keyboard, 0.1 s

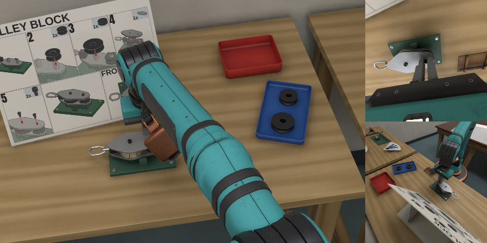R -133 963 837, 0 100 0, 98 0 17, 8. Base. Camera 1877, -5 74 67, 100 6 0

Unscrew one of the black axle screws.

> x8
